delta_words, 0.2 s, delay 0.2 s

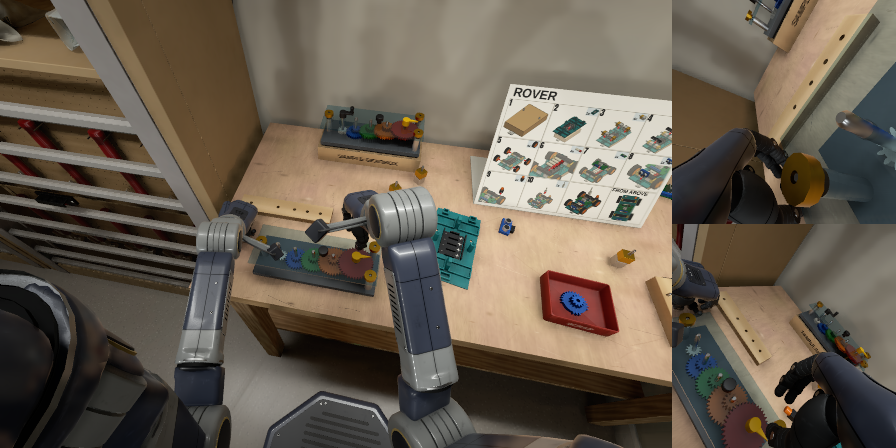R 40 520 336, 0 100 0, -22 0 97, 29, tips 15 25 124, 24 69 125, 6 69 125, -10 40 66, -21 39 60. L -234 664 441, -33 93 18, -23 10 -97, 34, tips 15 -23 125, 24 -71 126, 6 -71 125, -10 -40 66, -21 -40 59. Base. Head 12 55. Camera 684, 0 82 57, 100 0 0

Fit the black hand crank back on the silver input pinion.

R right 0 close 1t500499500i500500500m500500500r500500500l500500500 L down 2 close 11t500492500i500508500m500508500r500500500l500500500 E500500
